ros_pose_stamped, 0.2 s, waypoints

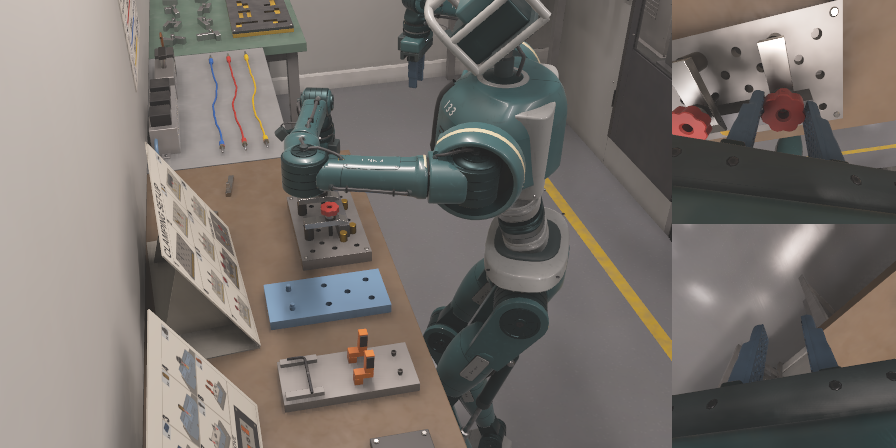R 267 -348 227, 0 0 -100, 15 99 0, 35. L 421 -10 107, 0 0 -100, 3 -100 0, 40. Base. Camera -69 1483 1108, 24 -78 -58, -96 -27 -3
right_pose: {position: {x: 0.2671, y: -0.3477, z: 0.2272}, orientation: {x: -0.074, y: -0.997, z: 0.001, w: 0.001}}
right_gripper: {position: 0.0354}
left_pose: {position: {x: 0.4215, y: -0.0096, z: 0.1070}, orientation: {x: -1.000, y: -0.013, z: 0.000, w: 0.000}}
left_gripper: {position: 0.0403}
base: {forward: 0.0000, left: 0.0000, turn_left: 0.000}

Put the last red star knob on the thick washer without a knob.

right_pose: {position: {x: 0.2668, y: -0.3480, z: 0.2273}, orientation: {x: -0.073, y: -0.997, z: 0.000, w: 0.001}}
left_pose: {position: {x: 0.4193, y: -0.0120, z: 0.1070}, orientation: {x: -0.971, y: 0.238, z: 0.000, w: -0.004}}
left_gripper: {position: 0.0297}
base: {forward: 0.0001, left: -0.0001, turn_left: 0.000}
